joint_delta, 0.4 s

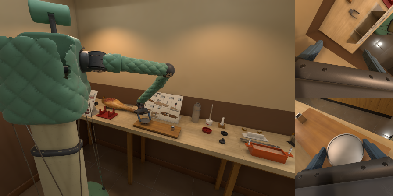R joints 70 81 -123 111 -97 94 19, 277 -612 63, -78 -23 -58, -28 96 0, 98. L joints 108 32 -101 73 -72 90 -54, 947 183 586, 0 -8 -100, -100 7 0, 110. Torso joints 935. Base. Camera -911 -474 695, 94 -12 -32, -12 -99 3

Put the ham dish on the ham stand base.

R493494501485517495508486 L500501500501500500501500 B500500500
